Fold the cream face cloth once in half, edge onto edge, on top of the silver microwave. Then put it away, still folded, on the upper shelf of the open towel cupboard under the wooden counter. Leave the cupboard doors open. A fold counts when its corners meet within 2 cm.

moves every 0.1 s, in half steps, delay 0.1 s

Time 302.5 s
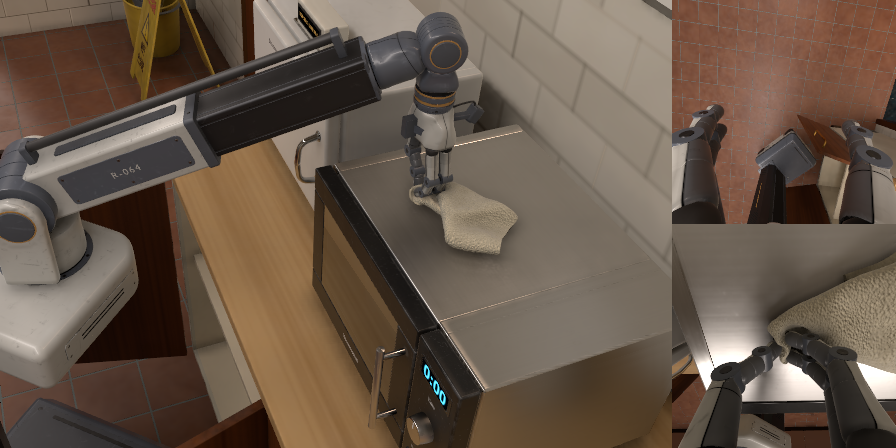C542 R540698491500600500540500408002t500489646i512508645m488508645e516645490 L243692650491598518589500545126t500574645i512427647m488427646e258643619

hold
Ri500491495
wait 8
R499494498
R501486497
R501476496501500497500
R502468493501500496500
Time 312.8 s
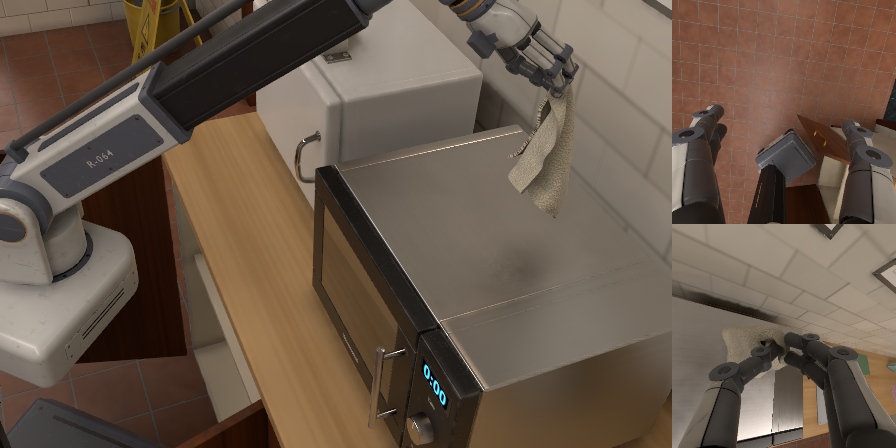C542 R574637468574567494540449424002t500488646i512508645m488507644e508609473 L243692650491598518589500545126t500574645i512427647m488427646e258643619

hold
hold
hold
hold
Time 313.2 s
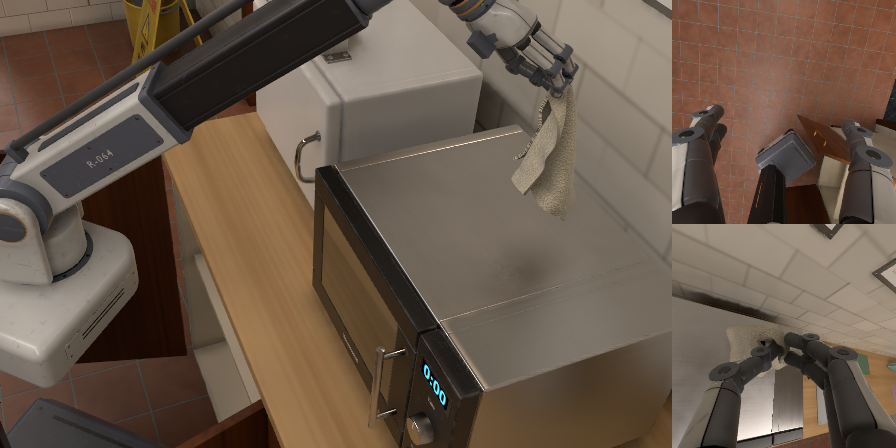C542 R574637468574567494540449424002t500488646i512508645m488507644e508609473 L243692650491598518589500545126t500574645i512427647m488427646e258643619

hold
hold
hold
hold
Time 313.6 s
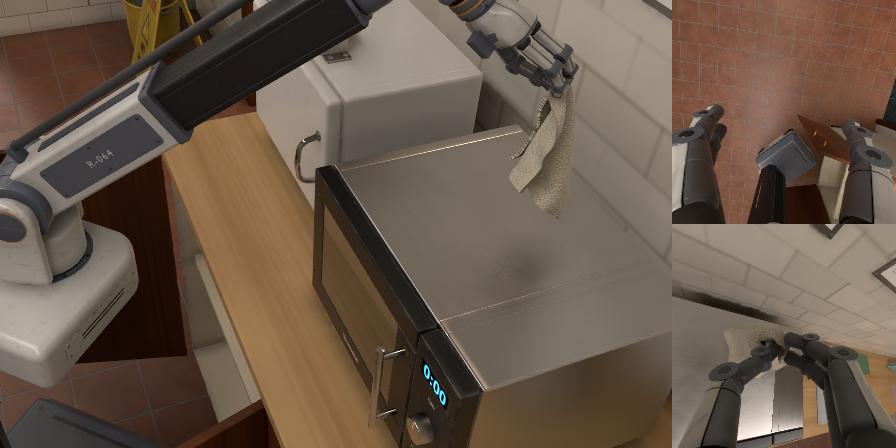C542 R574637468574567494540449424002t500488646i512508645m488507644e508609473 L243692650491598518589500545126t500574645i512427647m488427646e258643619

hold
hold
hold
hold
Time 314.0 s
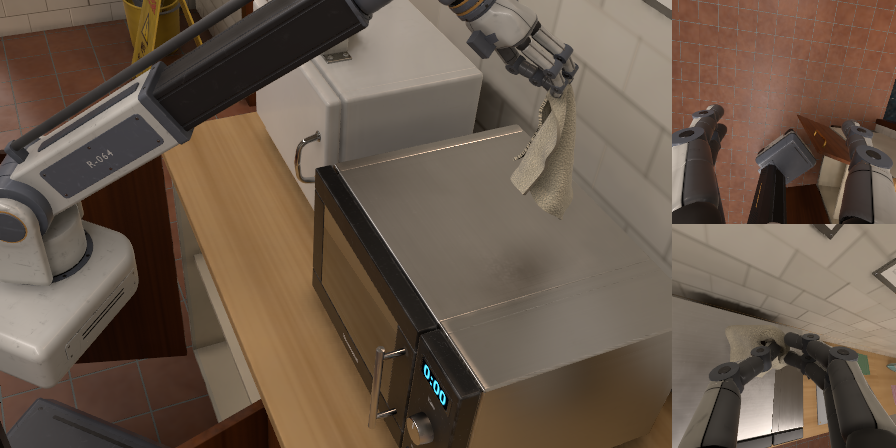C542 R574637468574567494540449424002t500488646i512508645m488507644e508609473 L243692650491598518589500545126t500574645i512427647m488427646e258643619

hold
hold
hold
hold
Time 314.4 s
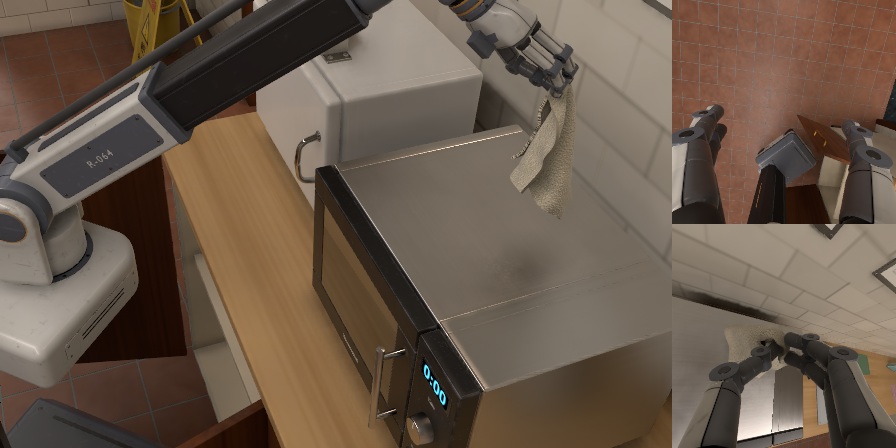C542 R574637468574567494540449424002t500488646i512508645m488507644e508609473 L243692650491598518589500545126t500574645i512427647m488427646e258643619

hold
hold
hold
hold
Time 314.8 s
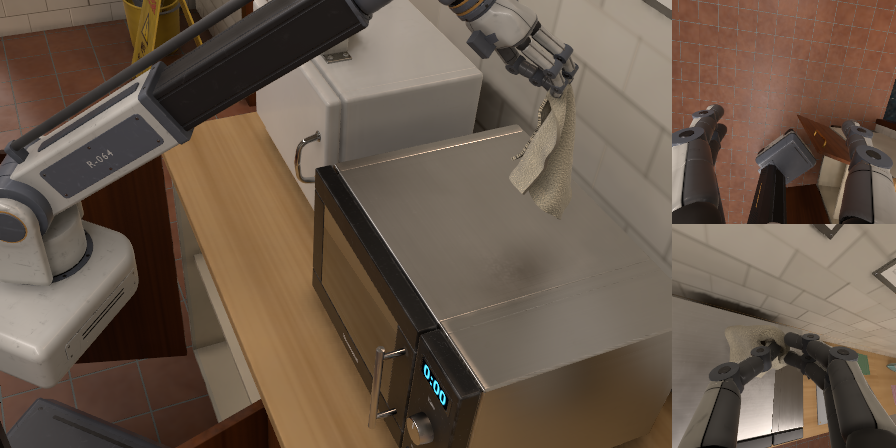C542 R574637468574567494540449424002t500488646i512508645m488507644e508609473 L243692650491598518589500545126t500574645i512427647m488427646e258643619

hold
hold
hold
hold
R496500499498496501500
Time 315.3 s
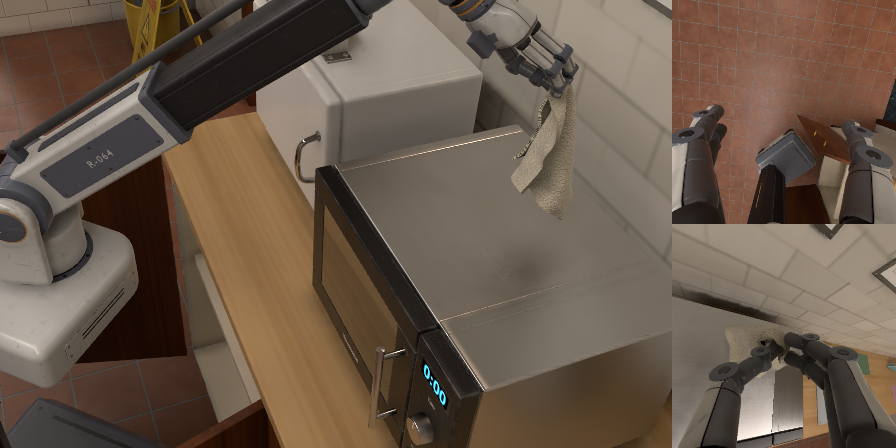C542 R574637468574567494540449424002t500488646i512508645m488507644e508609473 L243692650491598518589500545126t500574645i512427647m488427646e258643619

R494504500495492504500
R490508501490488508500
R486512503484482510500
R483516506479478514500
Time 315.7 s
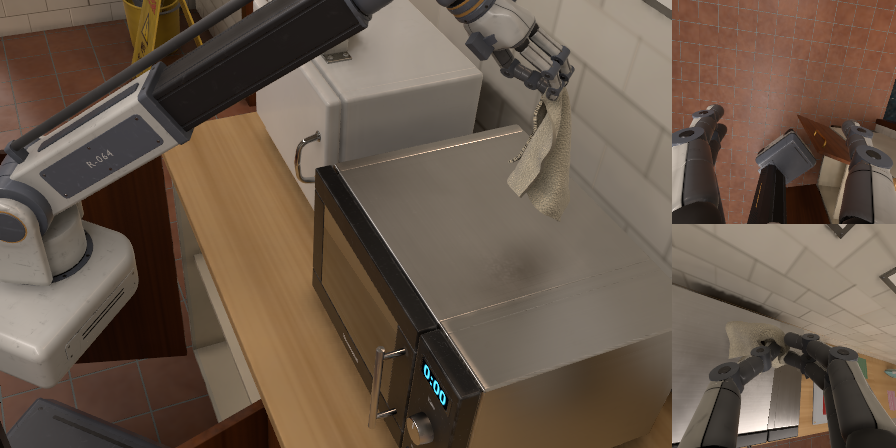C542 R572639469571570496549447431002t500488646i512508645m488506644e507609472 L243692650491598518589500545126t500574645i512427647m488427646e258643619

R479520505478476516500
R477522506481476517500
R475526507483478519500
R473530507488484521500
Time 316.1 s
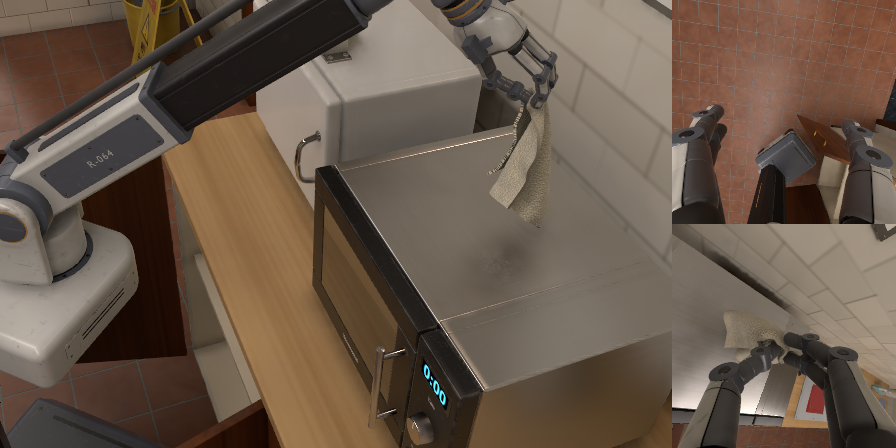C542 R567644470563578497566445449002t500488646i512508644m488506644e508610473 L243692650491598518589500545126t500574645i512427647m488427646e258643619

R471534508493490522500
R469538509497496522500
R465542510500498525500
R466544512502500525500
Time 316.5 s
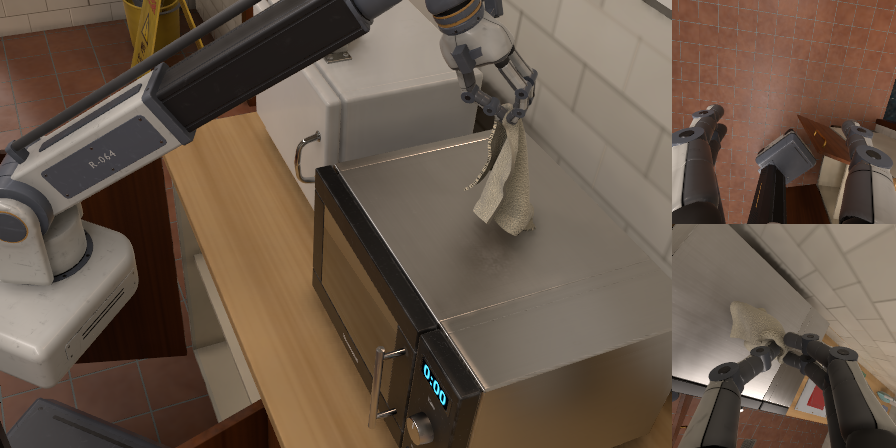C542 R560652472549587497576455453002t500488646i512508644m488506644e509613475 L243692650491598518589500545126t500574645i512427647m488427646e258643619

R466544512502500525500
R465542510500500525500
R467542509500500525500
R471538508502500523500
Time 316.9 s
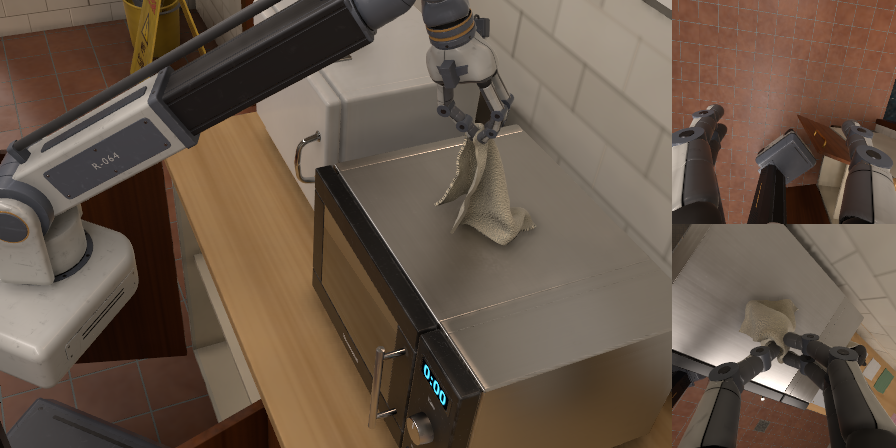C542 R553662475533594498583470453002t500488646i512507644m488505644e511617477 L243692650491598518589500545126t500574645i512427647m488427646e258643619

R475532507502500518500
R480522505503500514500
R488514502501500510500
R494506500
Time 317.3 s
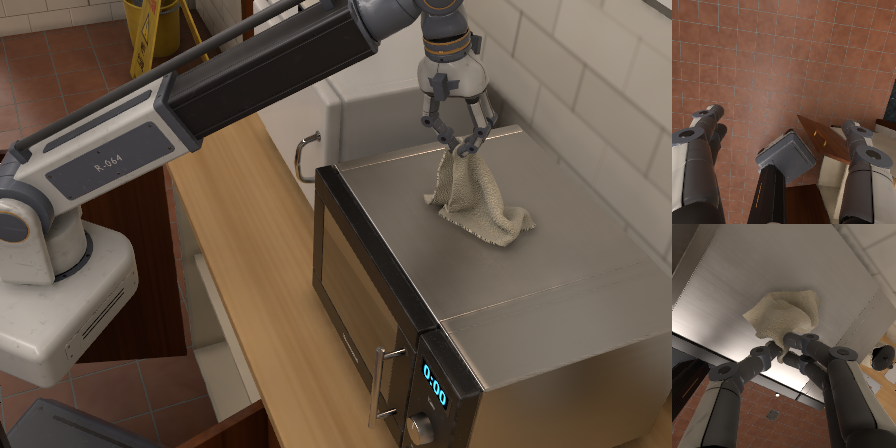C542 R548668476523597499586479453002t500488647i512507644m488505644e512620477 L243692650491598518589500545126t500574645i512427647m488427646e258643619

hold
hold
hold
hold
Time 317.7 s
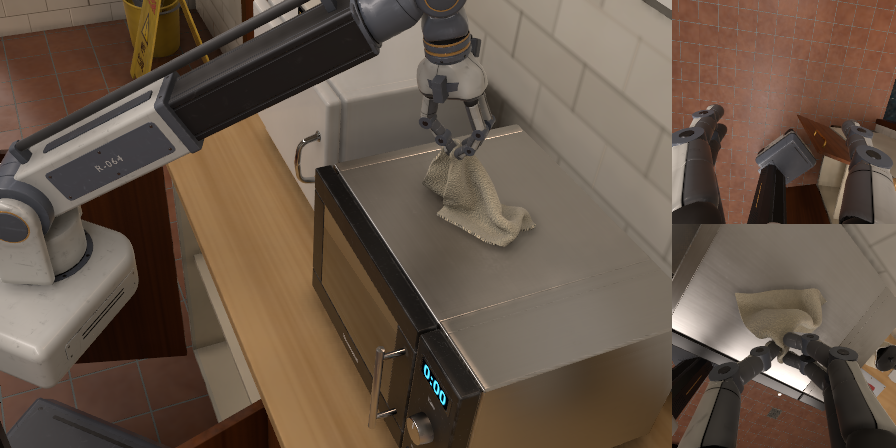C542 R548668476522597499586480453002t500488647i512507644m488505644e512621477 L243692650491598518589500545126t500574645i512427647m488427646e258643619

hold
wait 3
R496502499501498502500
R492506501
R484514503499496504500
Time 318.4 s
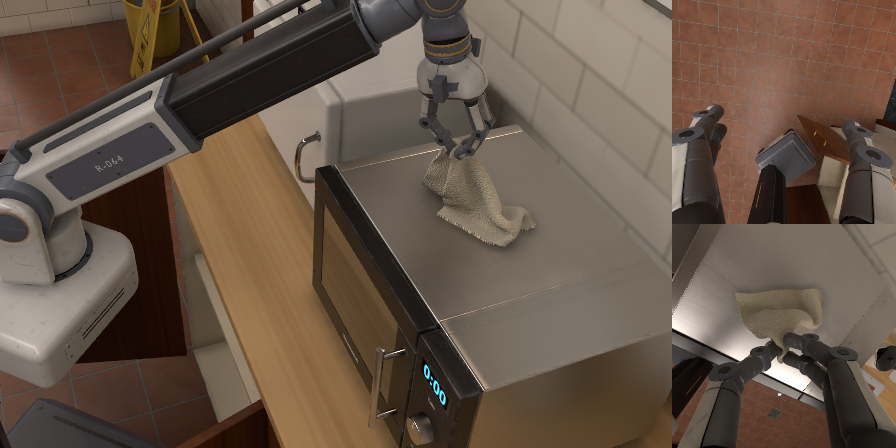C542 R548668476522598500586481453002t500488647i512507644m488505644e512621477 L243692650491598518589500545126t500574645i512427647m488427646e258643619

R479520505498496507500
R473526507499494509500
R471528508499494509500
R469530509499494509500
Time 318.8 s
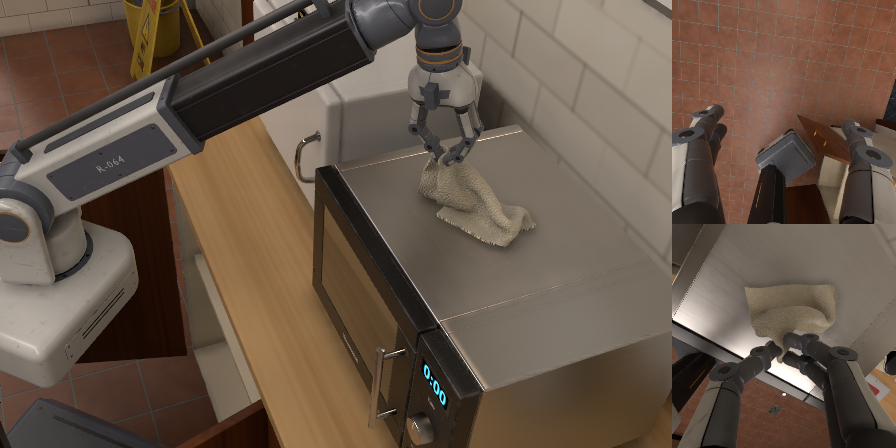C542 R543673478517599500589484456002t500488647i512507644m488505644e510626478 L243692650491598518589500545126t500574645i512427647m488427646e258643619

R469532509499494509500
R467532509501492508500
R467530509500492506500
R467528509499492504500
